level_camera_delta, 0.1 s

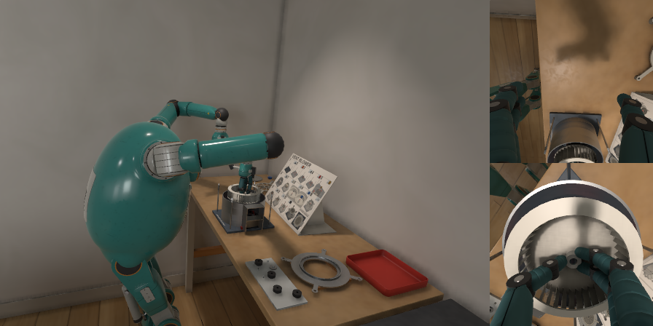R 33 483 1286, 0 100 2, 38 -2 93, 10, tips 0 -14 144, 12 13 146, -12 14 146. L -106 398 1556, 0 100 1, 93 0 37, 126, tips 0 75 146, 12 -75 146, -12 -74 147. Base. Camera 615, 2 25 97, 100 -8 0

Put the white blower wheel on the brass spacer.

R500506500500500500490t500523487i500482492m500481492 L500500500t500500499i500500500m500500499
